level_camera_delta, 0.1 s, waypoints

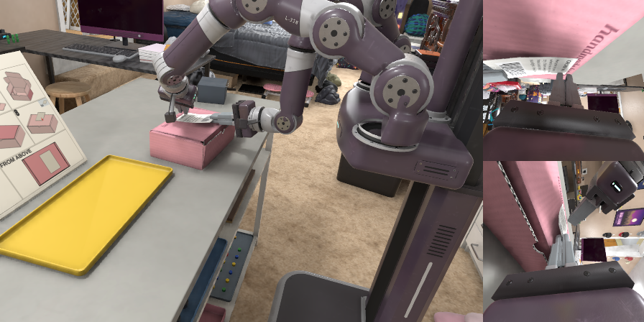R -38 384 965, -86 23 44, -22 -97 8, 1. L -135 375 1001, 6 70 71, -97 -12 20, 5. Base. Camera 1283, 5 47 88, 100 -10 0

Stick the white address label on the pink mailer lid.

R499500501500500501505 L498510500500500501502 B500500500
